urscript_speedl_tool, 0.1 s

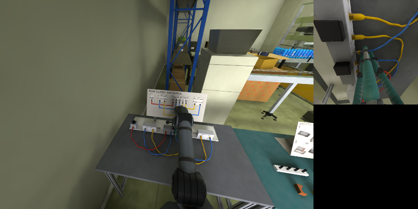R 180 809 632, 0 100 -1, 54 -1 -84, 18. Base. Camera 860, 0 58 81, 100 0 0

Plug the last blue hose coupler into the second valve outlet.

speedl(in_tool([0.038, -0.039, 0.000, 0.00, 0.00, 0.00]), a=5)
rq_move(234)
set_base([0.000, 0.000, 0.00])
